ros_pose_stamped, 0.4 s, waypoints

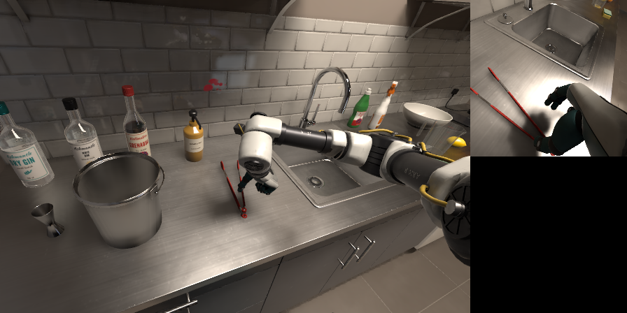R 332 -464 989, 36 -3 -93, -61 -76 -21, 58, tips 15 11 124, 24 83 125, 6 84 125, -10 40 66, -21 39 60. Camera 227 36 1469, 26 -77 -59, -92 -38 9
pose: {position: {x: 0.3318, y: -0.4641, z: 0.9894}, orientation: {x: -0.923, y: 0.340, z: -0.176, w: 0.046}}
gripper: {position: 0.0575}
thumb: {thumb_x: 0.0151, thumb_y: 0.0108, thumb_z: 0.1244}
index: {index_x: 0.0236, index_y: 0.0830, index_z: 0.1255}
middle: {middle_x: 0.0058, middle_y: 0.0837, middle_z: 0.1254}
ring: {ring_x: -0.0100, ring_y: 0.0399, ring_z: 0.0658}
little: {little_x: -0.0214, little_y: 0.0389, little_z: 0.0595}

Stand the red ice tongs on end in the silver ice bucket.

pose: {position: {x: 0.3454, y: -0.4540, z: 0.9775}, orientation: {x: -0.904, y: 0.378, z: -0.189, w: 0.068}}
gripper: {position: 0.0568}
thumb: {thumb_x: 0.0151, thumb_y: 0.0107, thumb_z: 0.1244}
index: {index_x: 0.0236, index_y: 0.0825, index_z: 0.1255}
middle: {middle_x: 0.0068, middle_y: 0.0833, middle_z: 0.1254}
ring: {ring_x: -0.0099, ring_y: 0.0404, ring_z: 0.0664}
little: {little_x: -0.0214, little_y: 0.0389, little_z: 0.0602}
